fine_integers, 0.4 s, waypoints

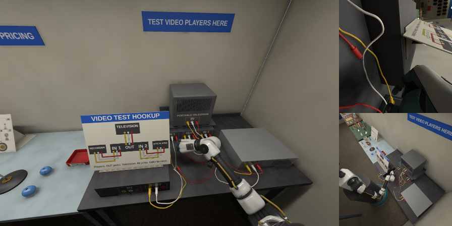R 507 -291 95, 71 -8 -70, 13 99 1, 8, tips 15 30 125, 15 64 126, 7 43 74, -10 40 66, -21 39 60. Base. Head -21 32. Camera 86 -37 688, 77 -31 -56, -37 -93 1
50732,-29138,9534,1546,23444,-485,820,1531,3034,12456,1527,6377,12561,659,4331,7378,-994,4037,6579,-2123,3864,5978,0,0,0,-3738,5646

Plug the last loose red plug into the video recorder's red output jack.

41292,-26825,8403,-196,23529,125,822,1459,3097,12462,1568,6281,12553,653,4254,7319,-997,4028,6574,-2080,3874,5903,-8,3,0,-3740,5647
